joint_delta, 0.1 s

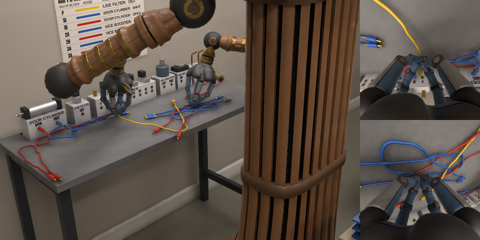R joints 76 47 -103 118 58 -82 -4, 552 -191 30, 10 35 -93, 67 67 32, 0, tips 0 -9 179, 9 0 180, 0 10 181, -9 0 180. L joints 50 63 -99 110 51 -84 10, 656 157 66, 22 -3 -97, -59 79 -16, 1, tips 0 9 178, 12 -4 179, 2 -12 175, -11 1 174. Torso joints 385. Base. Camera -836 1109 766, 69 -60 -40, -67 -74 -4

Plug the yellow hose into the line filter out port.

R499500500498500500500500t500529479i458500465m500456465r542500465 L536505503489520493490499t500487492i478504486m498511493r511499494 T499 B500500500
